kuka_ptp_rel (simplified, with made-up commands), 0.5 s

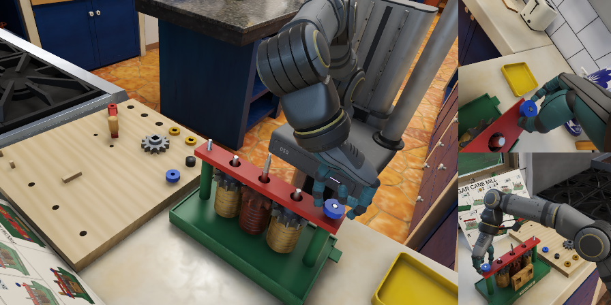R joints 2 40 27 56 20 88 -91, 500 205 165, 0 0 -100, -34 94 0, 20, tips 13 17 105, 12 62 106, 6 37 62. Torso joints 532. Base. Camera 846 267 471, -63 -48 -61, -67 74 11

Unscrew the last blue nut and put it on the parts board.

PTP_REL {A1 2.72, A2 -10.17, A3 -2.00, A4 15.06, A5 4.35, A6 -15.35, A7 11.24}
GRIP(20.0)
